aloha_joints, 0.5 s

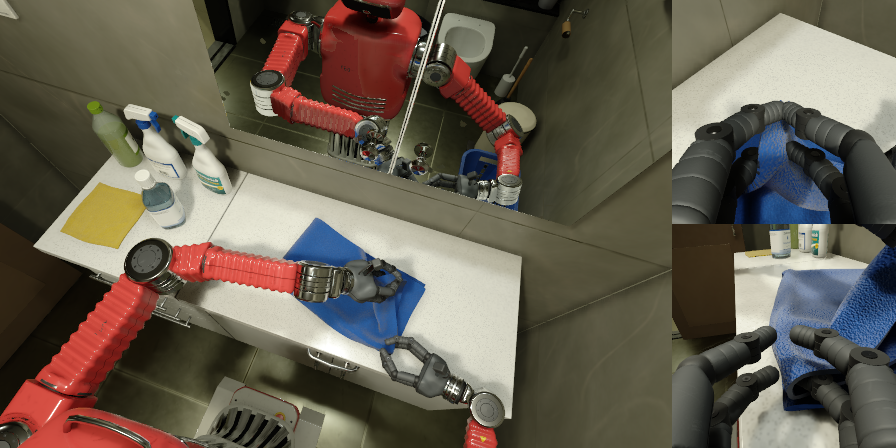R joints 3 58 15 105 -46 76 -159, 446 -322 48, 23 95 -19, 97 -24 -3, 9, tips 18 -13 147, 18 12 147, -18 12 147, -18 -12 147. L joints 102 -2 -85 81 -118 47 -51, 587 -281 133, 46 -69 -56, -83 -56 1, 0, tips 19 4 147, 18 -6 148, -18 -8 147, -18 8 148. Torso joints 313. Camera 257 -206 922, 48 11 -87, 32 -95 5
[1.779, -0.029, -1.480, 1.422, -2.065, 0.822, -0.898, 0.00, 0.019, 0.004, 0.147, 0.018, -0.006, 0.148, -0.018, -0.008, 0.147, -0.018, 0.008, 0.148, 0.048, 1.009, 0.268, 1.829, -0.801, 1.318, -2.779, 0.07, 0.018, -0.013, 0.147, 0.018, 0.012, 0.147, -0.018, 0.012, 0.147, -0.018, -0.012, 0.147, 0.313]

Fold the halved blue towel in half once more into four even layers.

[1.779, -0.029, -1.480, 1.422, -2.064, 0.822, -0.898, 0.00, 0.019, -0.022, 0.131, 0.018, 0.034, 0.119, -0.018, 0.032, 0.120, -0.018, -0.031, 0.121, 0.054, 1.010, 0.264, 1.825, -0.801, 1.318, -2.779, 0.00, 0.018, -0.003, 0.147, 0.018, 0.003, 0.147, -0.018, 0.003, 0.147, -0.018, -0.003, 0.147, 0.313]
